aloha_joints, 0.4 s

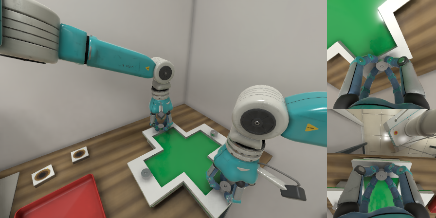R joints 58 19 -78 86 -120 80 155, 383 -40 69, -1 0 -100, -24 97 0, 24, tips 0 -18 123, 18 0 123, 0 20 123, -20 0 123. L joints 63 28 -77 57 -103 70 -160, 540 193 69, 0 0 -100, -93 36 0, 24, tips 0 19 124, 20 0 123, 0 -19 123, -19 0 123. Torso joints 600. Base. Head 22 31. Camera 160 33 397, 79 31 -52, 37 -93 0
[1.103, 0.493, -1.345, 0.988, -1.795, 1.215, -2.792, 0.19, 0.000, 0.019, 0.124, 0.020, 0.000, 0.123, 0.000, -0.019, 0.123, -0.019, 0.000, 0.123, 1.008, 0.334, -1.367, 1.509, -2.088, 1.398, 2.706, 0.19, 0.000, -0.018, 0.123, 0.018, 0.000, 0.123, 0.000, 0.020, 0.123, -0.020, 0.000, 0.123, 0.600, 0.000, 0.000, 0.000, 0.376, 0.548]

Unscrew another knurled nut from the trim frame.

[1.095, 0.489, -1.325, 0.982, -1.810, 1.224, -2.396, 0.04, 0.000, 0.008, 0.118, 0.007, 0.000, 0.117, 0.000, -0.006, 0.117, -0.007, 0.000, 0.117, 1.055, 0.344, -1.426, 1.513, -2.047, 1.351, 2.328, 0.04, 0.000, -0.008, 0.118, 0.003, 0.000, 0.116, 0.000, 0.005, 0.116, -0.006, 0.000, 0.116, 0.600, 0.000, 0.000, 0.000, 0.376, 0.548]
